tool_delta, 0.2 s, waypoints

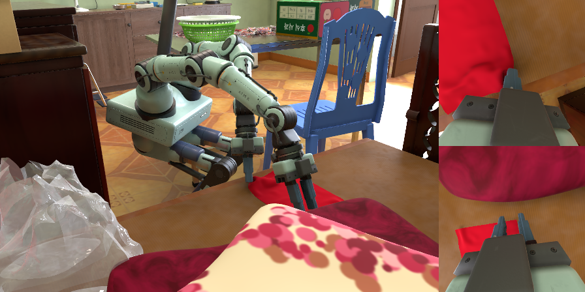R 197 511 810, 25 88 -42, -86 0 -51, 28. L 74 548 1034, 2 87 -50, -100 0 -4, 0. Camera 574, -1 39 92, 100 3 0

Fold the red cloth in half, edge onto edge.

R500500500 L494498509500500501500
